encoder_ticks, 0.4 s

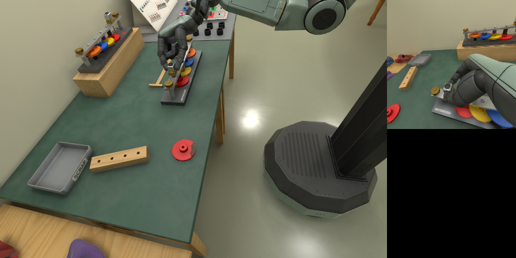R joints 6 17 90 41 -70 11, 694 122 935, 0 72 -69, 100 -2 -3, 9, tips 20 35 148, 21 73 150, 8 54 76, -13 51 67. Torso joints 678. Base. Camera 448 663 1310, 24 -58 -78, -97 -20 -15
2119,2244,3077,2519,1248,2174,9,20,35,148,21,73,150,8,54,76,-13,51,67,678,0,0,2048

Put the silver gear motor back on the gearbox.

2117,2244,3075,2518,1252,2174,0,23,57,142,24,53,143,8,54,76,-13,51,68,678,0,0,2048
